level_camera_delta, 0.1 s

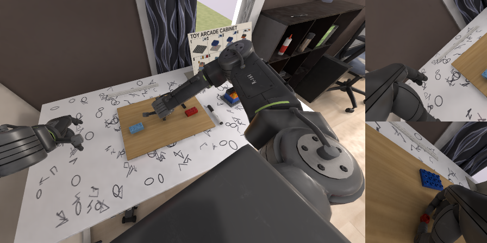R -95 568 438, 0 100 0, -8 0 100, 7, tips 14 25 91, 15 53 91, 5 37 62, -8 34 56, -18 33 50. L -334 380 216, -7 99 16, 39 17 -90, 81, tips 12 8 104, 20 -86 105, 5 -87 105, -9 -34 55, -18 -33 50. Base. Head -33 55. Camera 1284, 0 82 58, 100 0 0

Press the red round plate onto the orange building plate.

R501502499499500500497t500501500i500497501m500500500r500500500l500500500 L500500500t500500500i500501500m500500500r500500500l500500500 B500500500
